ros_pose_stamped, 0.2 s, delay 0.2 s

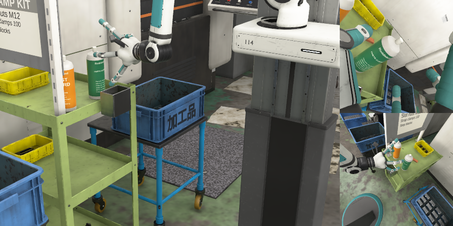R 132 -612 1088, -17 -97 -18, -98 17 0, 119, tips 0 -69 147, 113 -36 129, 39 54 147, -39 54 147, -113 -36 129. Camera 1400 523 1523, -76 -53 -37, -57 82 0
pose: {position: {x: 0.1316, y: -0.6118, z: 1.0881}, orientation: {x: 0.493, y: -0.588, z: 0.412, w: 0.492}}
gripper: {position: 0.1192}
thumb: {thumb_x: 0.0000, thumb_y: -0.0691, thumb_z: 0.1469}
index: {index_x: 0.1128, index_y: -0.0364, index_z: 0.1289}
middle: {middle_x: 0.0392, middle_y: 0.0541, middle_z: 0.1466}
ring: {ring_x: -0.0392, ring_y: 0.0541, ring_z: 0.1466}
little: {little_x: -0.1131, little_y: -0.0364, little_z: 0.1286}

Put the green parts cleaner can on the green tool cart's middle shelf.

pose: {position: {x: 0.1315, y: -0.6144, z: 1.0873}, orientation: {x: 0.494, y: -0.588, z: 0.411, w: 0.491}}
gripper: {position: 0.1181}
thumb: {thumb_x: 0.0000, thumb_y: -0.0676, thumb_z: 0.1469}
index: {index_x: 0.1131, index_y: -0.0364, index_z: 0.1296}
middle: {middle_x: 0.0395, middle_y: 0.0538, middle_z: 0.1466}
ring: {ring_x: -0.0395, ring_y: 0.0538, ring_z: 0.1466}
little: {little_x: -0.1132, little_y: -0.0364, little_z: 0.1295}
